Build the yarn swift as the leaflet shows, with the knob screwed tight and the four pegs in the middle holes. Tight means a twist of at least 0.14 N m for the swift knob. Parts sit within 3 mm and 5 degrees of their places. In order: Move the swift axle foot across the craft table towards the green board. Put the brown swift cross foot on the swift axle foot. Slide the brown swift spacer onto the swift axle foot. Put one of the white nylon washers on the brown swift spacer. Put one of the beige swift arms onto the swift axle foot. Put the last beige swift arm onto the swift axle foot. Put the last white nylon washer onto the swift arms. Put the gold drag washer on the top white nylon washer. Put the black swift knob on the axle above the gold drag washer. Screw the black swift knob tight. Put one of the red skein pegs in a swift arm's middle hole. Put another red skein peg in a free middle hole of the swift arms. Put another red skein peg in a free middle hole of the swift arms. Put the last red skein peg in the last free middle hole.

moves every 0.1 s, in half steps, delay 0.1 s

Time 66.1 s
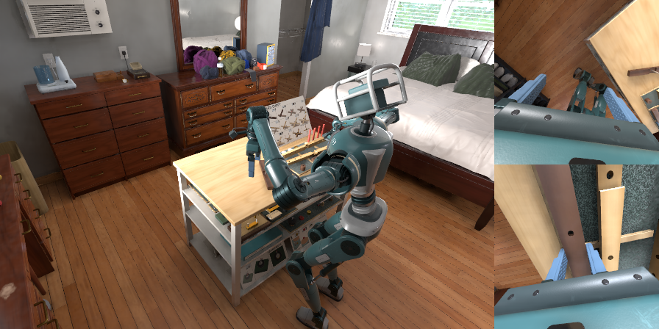C534 R646734645499600501440499580036e707654608 L509653470500600499524501597110e533632407

R427454457500512500500
R410470448500514500500
R406476446500514500500
R404480446498512500500
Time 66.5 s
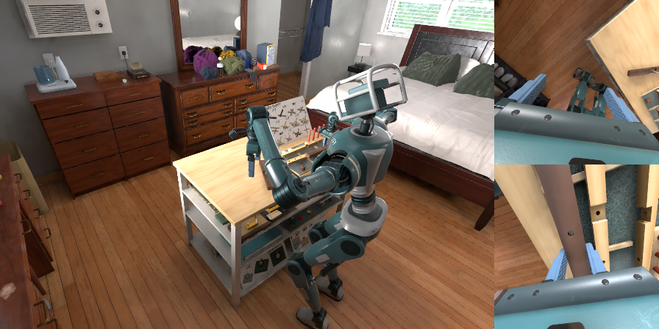C534 R631725635500600501447499585036e699654615 L509653470500600499524501597110e533632407

R404482446498512502500
R404482448500514502500e421496546
R405480452500514500500e411490542 Le502498498
R403478455500514500500
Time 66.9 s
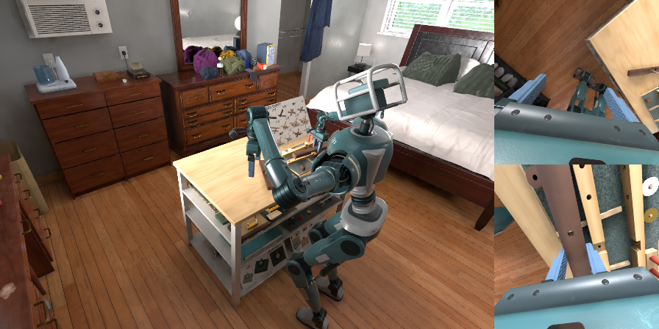C534 R611721625500600501455499590036e682653624 L509653470500600499524501597110e533631406

R405476452500514500500
R404474446498512502500
R406476444498512502500
R408476446500514502500e396486509
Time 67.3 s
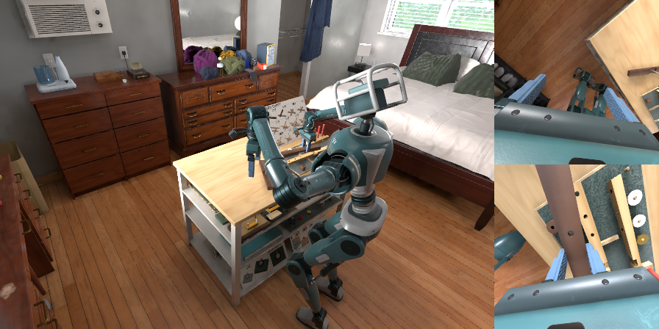C534 R590716614500600500464500593036e661652630 L509653470500600499524501597110e533631407

R410474448500514502500e396482501
R408474450500512502500e399484495
R404476450500512500500e395490487
R402478449500514500500e394492479
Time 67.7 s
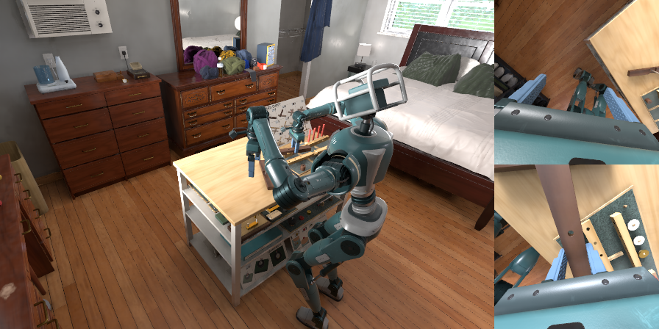C534 R571711603500600501474499596036e638649629 L509653470500600499524501597110e533631407

R404480446500514502500e398488471
R412486450500514502500
R421492457500514502500
R438510466498510502500
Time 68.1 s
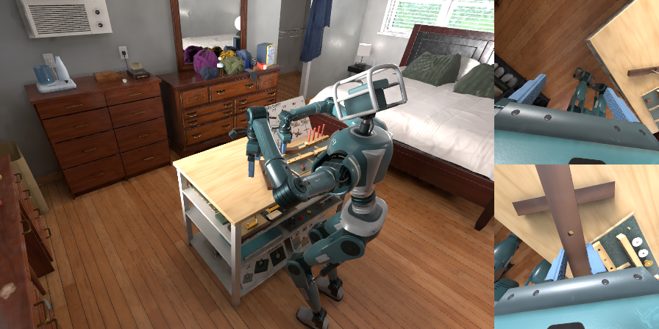C534 R551708592500600501484499599036e618647622 L509653470500600499524501597110e533631407

R454530477
R475548490
R490552497
R498534500
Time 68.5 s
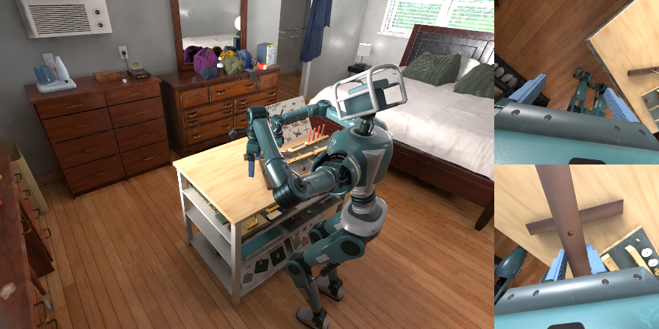C534 R543715588500600500487500599036e612652619 L509653470500600499524501597110e533631407

R500512500
hold
hold
R500510498
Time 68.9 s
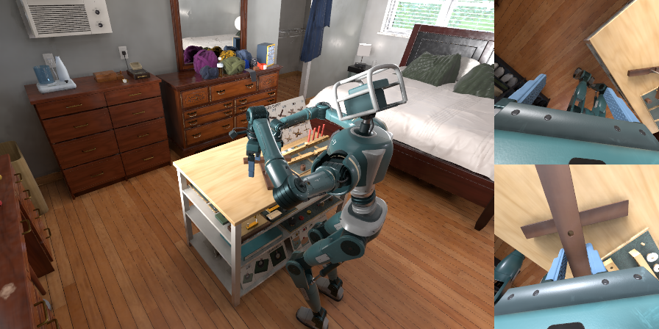C534 R543718588500600500487500599036e612653619 L509653470500600499524501597110e533631407

R502520496
R502520496
R500512498
R498506498
